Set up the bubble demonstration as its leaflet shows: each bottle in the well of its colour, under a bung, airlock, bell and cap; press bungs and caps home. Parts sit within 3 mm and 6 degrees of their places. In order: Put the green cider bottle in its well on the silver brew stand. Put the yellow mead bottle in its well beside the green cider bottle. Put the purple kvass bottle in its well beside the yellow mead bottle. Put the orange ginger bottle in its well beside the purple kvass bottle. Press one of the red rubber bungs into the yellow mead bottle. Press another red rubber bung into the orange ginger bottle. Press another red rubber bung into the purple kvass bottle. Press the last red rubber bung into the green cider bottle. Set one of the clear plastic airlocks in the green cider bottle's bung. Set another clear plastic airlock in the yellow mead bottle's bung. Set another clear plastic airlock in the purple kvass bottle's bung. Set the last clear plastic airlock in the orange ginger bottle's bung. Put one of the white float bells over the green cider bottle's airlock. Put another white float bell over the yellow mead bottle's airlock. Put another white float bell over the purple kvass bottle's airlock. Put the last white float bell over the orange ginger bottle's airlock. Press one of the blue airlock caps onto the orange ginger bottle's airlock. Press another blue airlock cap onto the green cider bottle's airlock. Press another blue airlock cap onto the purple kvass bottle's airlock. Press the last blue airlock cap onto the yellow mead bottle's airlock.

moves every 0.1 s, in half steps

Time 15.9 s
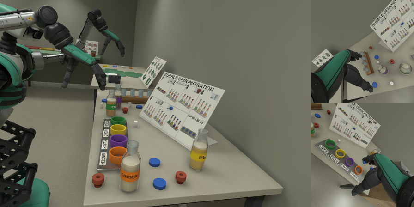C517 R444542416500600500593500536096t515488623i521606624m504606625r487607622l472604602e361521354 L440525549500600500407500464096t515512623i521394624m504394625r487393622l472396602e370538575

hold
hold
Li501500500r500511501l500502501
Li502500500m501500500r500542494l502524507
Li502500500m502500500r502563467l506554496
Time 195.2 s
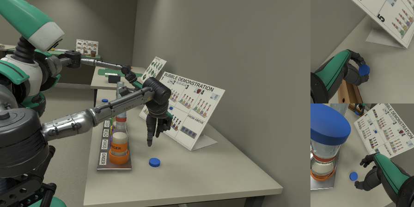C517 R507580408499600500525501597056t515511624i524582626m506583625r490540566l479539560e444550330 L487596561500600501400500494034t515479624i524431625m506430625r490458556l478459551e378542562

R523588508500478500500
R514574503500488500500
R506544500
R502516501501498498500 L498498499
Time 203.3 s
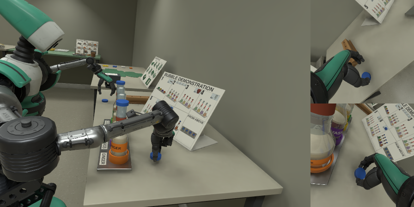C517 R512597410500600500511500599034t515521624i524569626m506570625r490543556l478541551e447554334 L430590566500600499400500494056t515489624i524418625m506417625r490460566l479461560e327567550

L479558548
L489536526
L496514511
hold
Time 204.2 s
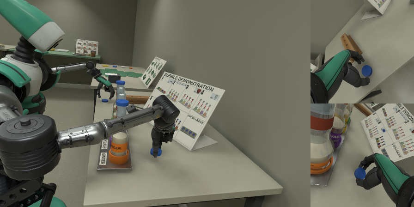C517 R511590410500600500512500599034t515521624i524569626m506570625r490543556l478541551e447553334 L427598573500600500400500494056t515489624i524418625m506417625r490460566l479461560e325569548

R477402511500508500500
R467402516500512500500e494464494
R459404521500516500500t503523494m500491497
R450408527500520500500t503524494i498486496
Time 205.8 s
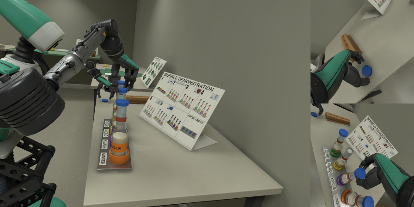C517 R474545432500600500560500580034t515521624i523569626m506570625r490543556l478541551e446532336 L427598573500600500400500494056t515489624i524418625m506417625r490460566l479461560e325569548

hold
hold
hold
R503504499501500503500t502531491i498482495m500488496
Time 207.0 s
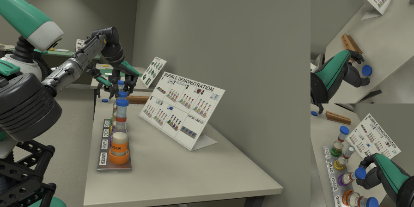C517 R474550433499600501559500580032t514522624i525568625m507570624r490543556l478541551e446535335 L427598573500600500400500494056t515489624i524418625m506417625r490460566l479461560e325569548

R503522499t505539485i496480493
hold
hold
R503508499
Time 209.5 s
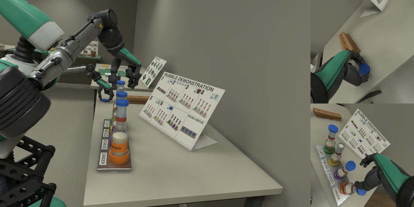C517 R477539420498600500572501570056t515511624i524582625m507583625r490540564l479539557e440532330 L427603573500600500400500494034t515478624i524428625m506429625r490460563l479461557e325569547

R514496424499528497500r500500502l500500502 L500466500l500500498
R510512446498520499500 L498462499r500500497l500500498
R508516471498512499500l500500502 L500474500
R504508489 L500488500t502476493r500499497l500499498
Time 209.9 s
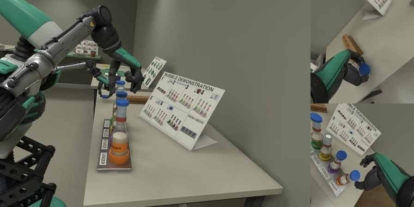C517 R479540407500600500581500558056t515511624i524582625m507583625r490540566l478539559e434535324 L427596573500600500400500494034t515478624i524429625m506429625r490460559l479461554e326568548

hold
hold
R498500499 Lr500499499l500499499
hold
R500500500 L500494500
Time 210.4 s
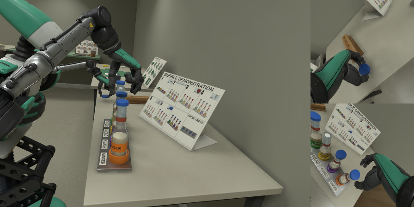C517 R479540407500600500582500558056t515511624i524582625m507583625r490540566l478539560e434535324 L427596573500600500400500494034t515478624i524429625m506429625r490459557l478459552e326568548

L501466498r500499499l500499499
L501434492e515496512
L508410477e523490519
L515404463500502500500e532484524
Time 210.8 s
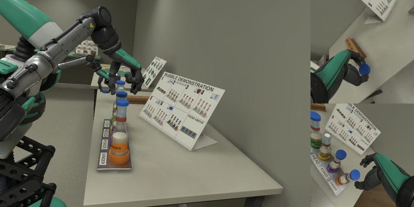C517 R479540407500600500582500558056t515511624i524582625m507583625r490540566l478539560e434536324 L428585571500600500400500494034t515478624i525429625m506429625r490458556l478458551e328567550

L524408445
L526418431500504500500
L531436418
L534446410500504500500
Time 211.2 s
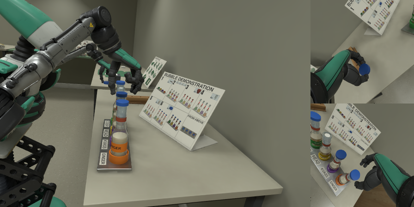C517 R479540407500600500582500558056t515511624i524582625m507583625r490540566l478539560e434535324 L432569560500600501400500496034t515478624i525429625m506429625r490458556l478458551e335561556

L538456403500504500500
L540460399498506499500
L540462399
L537462401498504499500
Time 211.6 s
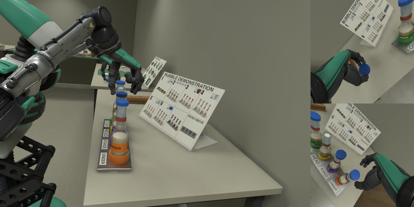C517 R479540407500600500582500558056t515511624i524582625m507583625r490540566l478539560e434535324 L440559538500600500400500499034t515478624i525429625m506429625r490458556l478458551e345552560

L538464403500504500500
L538464403500506500500
L538462403
L536460403498504499500e579430494
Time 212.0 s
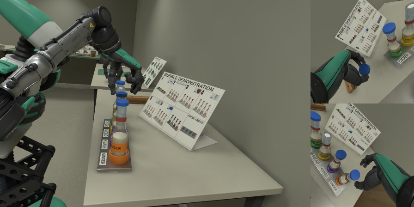C517 R479540407500600500582500558056t515511624i524582625m507583625r490540566l478539560e434535324 L448552518500600501400500502034t515478624i525429625m506429625r490458556l478458551e361540562

L534460402498504499500e575426486
L534460402500504500500
L537464401500506500500
L537462401
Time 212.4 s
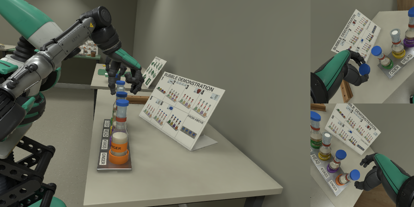C517 R479540407500600500582500558056t515511624i524582625m507583625r490540566l478539560e434535324 L455544497499600501400499505034t515478624i525429625m506429625r490458556l478458551e377525558

L537464401498504499500e575436454
L537466401498504499500e572438447
L540470399499506497500e569444442
L540478399e569452437
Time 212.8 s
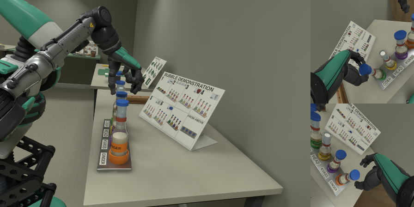C517 R479540407500600500582500558056t515511624i524582625m507583625r490540566l478539560e434535324 L463537476499600501400499509034t515478624i525429625m506429625r490458556l478458551e393512547

L537500401498504499500e564464438
L534522410498504499500e558478444
L522544438e540494465
L511552468
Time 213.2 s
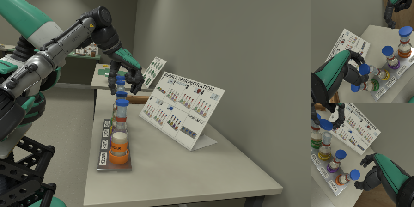C517 R480540407500600500582500558056t515511624i524582625m507583625r490540566l478539560e434535324 L469540458499600500401499511034t515478624i525429625m506429625r490458556l478458551e404507535

L501538490
L501516498
hold
hold
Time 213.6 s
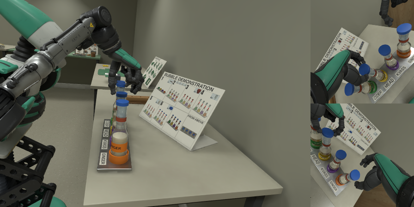C517 R479540407500600500582500558056t515511624i524582625m507583625r490540566l478539560e434535324 L470546457500600500401500511034t515478624i525429625m506429625r490458556l478458551e406508535

hold
hold
L497500501502502501500t504472491i497515496m499514495r499499500
L497502501501502503500t504465487i497518495m499518494
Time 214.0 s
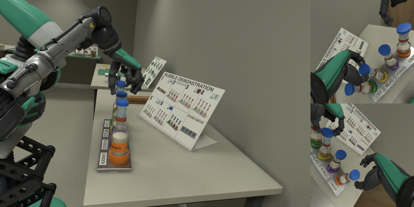C517 R479540407500600500582500558056t515511624i524582625m507583625r490540566l478539560e434535324 L469546457499600501401499512034t516478624i524429625m506429625r490457556l478458551e406508535

L498506499501500503500t504464487i497519495
L500510500t504463486i497521494m500519493
L501514498t504462486
L501518498
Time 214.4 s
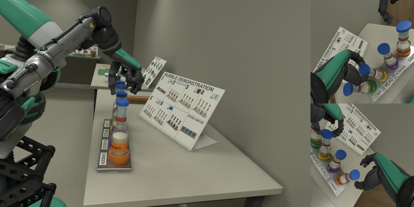C517 R479540407500600500582500558056t515511624i524582625m507583625r490540566l478539560e434535324 L469548457498600501401498511033t516478624i523429625m506430625r490457556l478458551e406509535

L501522498
L502524501
L500522500
Lt503461485i499518495
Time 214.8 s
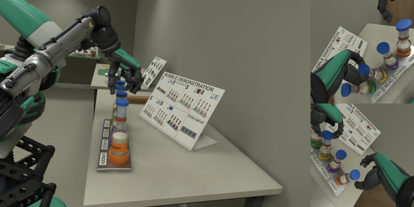C517 R479540407500600500582500558056t515511624i524582625m507583625r490540566l478539560e434535324 L470550457500600500401500511033t516478624i523430625m506430624r490457556l478458551e407510536

hold
L500516500
L500504500
L500494500
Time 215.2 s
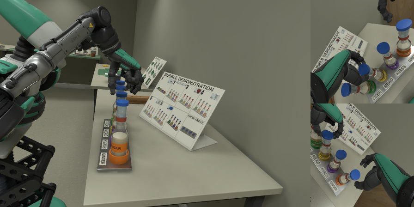C517 R479540407500600500582500558056t515511624i524582625m507583625r490540566l478539560e434535324 L470550457499600501401499511033t516478624i525431625m506430624r490457556l478458551e407510535

L500490500
L500488500
L498490499
hold
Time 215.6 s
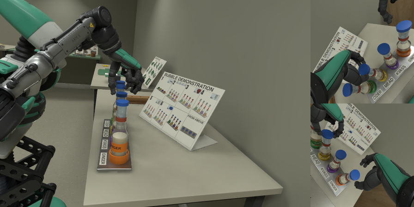C517 R479540407500600500582500558056t515511624i524582625m507583625r490540566l478539560e434535324 L470548457499600501401498511033t516478624i525430625m506430624r490457556l478458551e407509535

hold
hold
R502474488500502500500 L500506500e496496499
R505446472500504500500 L498510499t502470490i497514496m500514495
R509420456500508500500e498474506 L498510499t501489498i499505499m500505499
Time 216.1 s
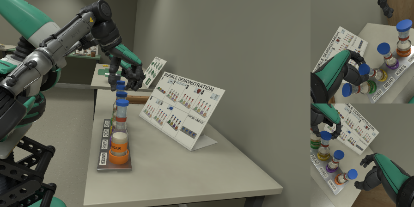C517 R480535405500600500582500557056t515511624i524582625m507583625r490540566l478539560e434534325 L470549457499600501401498511033t516478624i524430625m506430624r490457556l478458551e406509535

R510416446500510500500 Lt500501500i500499500m500499500
R508438446500510500500 L500504500t500501500i501499500m500499500
R506470453500508500500 L500504500t500501500i500498500m500498500
R505492472 L500502500t500501500i500498500m500498500
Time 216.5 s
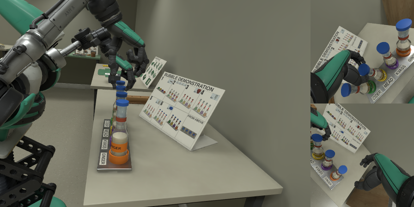C517 R482523394500600500586500551056t515511624i524582625m507583625r490540566l478539560e433531325 L470550457499600501401499511038t516481624i525428625m506428625r490457556l478458551e406509535

R502498488 L500496500t500506500i500495500m500495500r500501501l500501501
R501500498 L500474500t499510499i500490500m500489500r500502504l500500503
L498446499t499507499i499492500m500492500r500501503l500501504
L498420499499500497500t499503500r500501506l501502506
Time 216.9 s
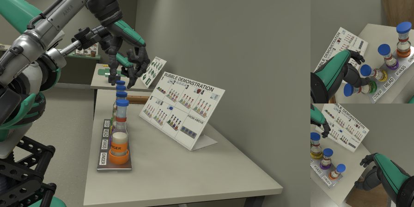C517 R482523393500600500586500551056t515511624i524582625m507583625r490540566l478539560e433531324 L470545457499600501401498511055t515489624i524419625m506418625r490459559l478459554e406508534

L498412499
L498430499r500501505l501500502e491476484
L498458499r500500502l500500502
L499482502r500500502
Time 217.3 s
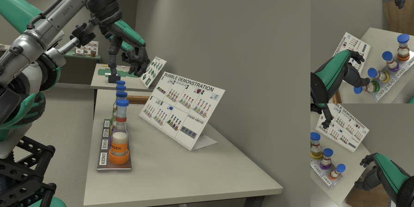C517 R482523393500600500586500551056t515511624i524582625m507583625r490540566l478539560e433531324 L469531457500600500401499511056t515489624i524418625m506418625r490460565l478460558e404504532

L500494500
Ll501501501
hold
hold
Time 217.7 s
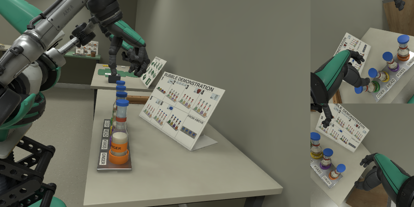C517 R482523393500600500586500551056t515511624i524582625m507583625r490540566l478539560e433531324 L470530457499600500401499511056t515489624i524418625m506418625r490460566l479461560e404503532

hold
hold
hold
hold
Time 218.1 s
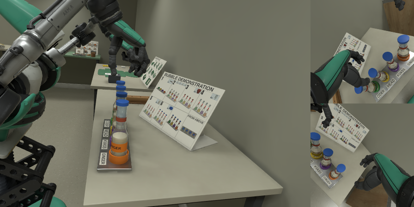C517 R482523393500600500586500551056t515511624i524582625m507583625r490540566l478539560e433531324 L470530457500600500401499511056t515489624i524418625m506418625r490460566l479461560e404503532

done
